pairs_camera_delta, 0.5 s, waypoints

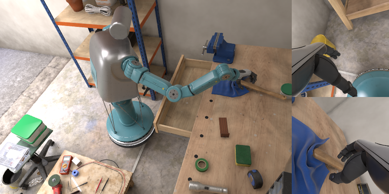R 568 -71 1272, 49 64 59, 80 -60 -2, 50, tips 15 15 125, 21 80 126, 4 80 125. L 40 -31 1893, -9 72 69, -92 21 -34, 96, tips 15 12 123, 21 -106 124, 4 -106 125. Camera 1960, -17 -63 -76

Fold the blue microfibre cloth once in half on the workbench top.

R: position x=+20 y=-12 z=+9 rotation rx=-12.6 ry=-10.0 rz=-17.0 grip=+2 thumb thumb_x=+0 thumb_y=-1 thumb_z=+0 index index_x=+0 index_y=+1 index_z=+0 middle middle_x=+0 middle_y=+1 middle_z=+0 | L: position x=+0 y=+0 z=+0 rotation rx=+0.0 ry=+0.0 rz=-0.1
